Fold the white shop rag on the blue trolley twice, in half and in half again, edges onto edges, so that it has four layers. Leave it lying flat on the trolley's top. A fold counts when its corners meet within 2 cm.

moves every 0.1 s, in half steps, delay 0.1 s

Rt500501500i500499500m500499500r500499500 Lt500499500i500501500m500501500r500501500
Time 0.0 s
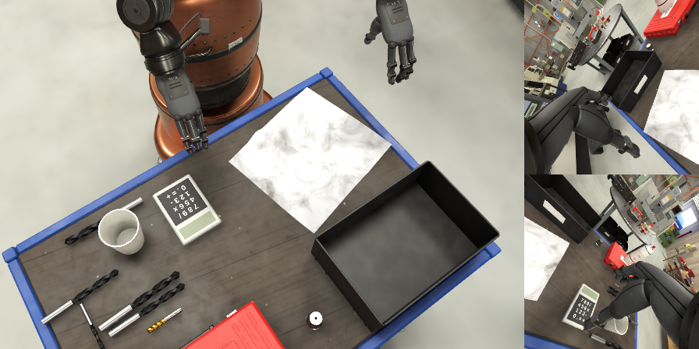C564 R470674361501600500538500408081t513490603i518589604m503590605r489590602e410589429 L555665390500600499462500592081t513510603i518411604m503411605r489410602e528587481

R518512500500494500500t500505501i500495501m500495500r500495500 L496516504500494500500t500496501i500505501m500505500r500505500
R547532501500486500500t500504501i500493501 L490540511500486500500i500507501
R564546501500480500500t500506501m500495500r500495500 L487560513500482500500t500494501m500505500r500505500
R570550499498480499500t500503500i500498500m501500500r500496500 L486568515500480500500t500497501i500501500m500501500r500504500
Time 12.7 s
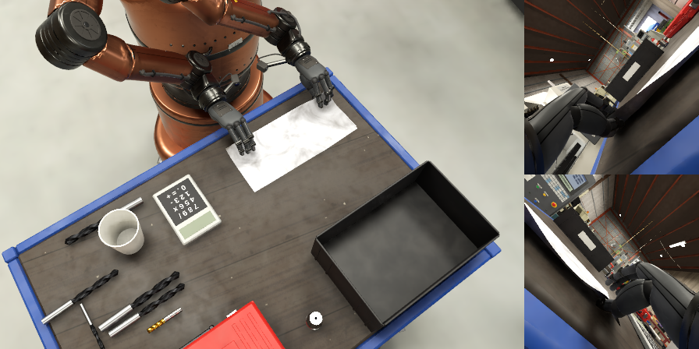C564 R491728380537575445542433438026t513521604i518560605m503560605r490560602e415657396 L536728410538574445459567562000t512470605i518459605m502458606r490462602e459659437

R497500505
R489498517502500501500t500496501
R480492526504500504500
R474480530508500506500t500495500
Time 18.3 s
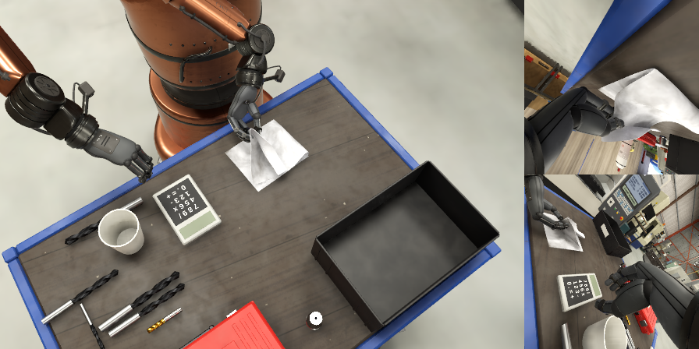C564 R441696350516598493592482465028t513519605i518559605m503560605r490560602e365630417 L495722381538521410577438518000t512470605i518459605m502458606r490462602e442647448

L500502500531516486500
L499502497531516486500
L499502497534514485500
L499500497534512485500
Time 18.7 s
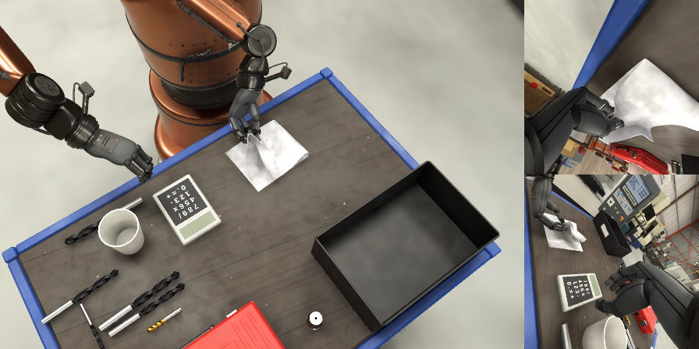C564 R441696350516598493592482465028t513519605i518559605m503560605r490560602e365630417 L495723381530538413571430493000t512470605i518459605m502458606r490462602e444641448

L500500500532510485500e507482499
L500500500532510485500
L496502498535508484500
L497500496535506484500e506494496
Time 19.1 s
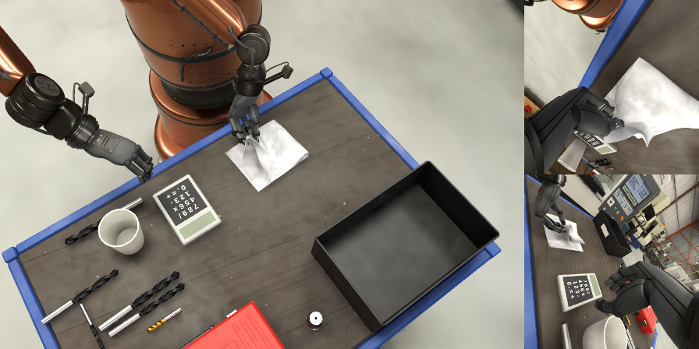C564 R441696350516598493592482465028t513519605i518559605m503560605r490560602e365630417 L494724381529555422561427471000t512470605i518459605m502458606r490462602e445637447

L499500497534506485500
L498502499534506485500
L496502498535504484500
L496500498532502485500
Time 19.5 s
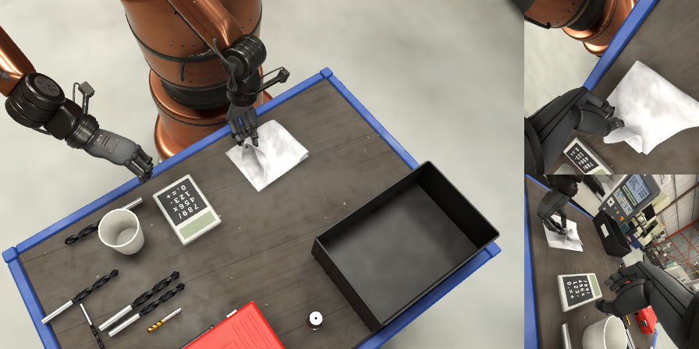C564 R441696350516598493592482465028t513519605i518559605m503560605r490560602e365630417 L494725381533570437551430450000t512470605i518459605m502458606r490462602e446640446

L500500500521500490500
L502500501508500497500
hold
hold
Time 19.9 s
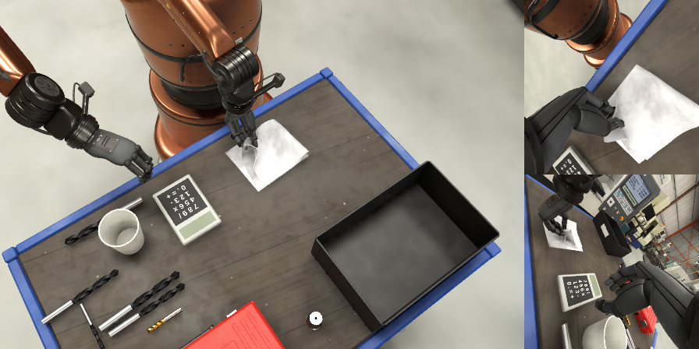C564 R441696350516598493592482465028t513519605i518559605m503560605r490560602e365630417 L494725381536574444549433443000t512470605i518459605m502458606r490462602e447642445

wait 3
L495500497
L492500494
L490500493
L492498494e494510504
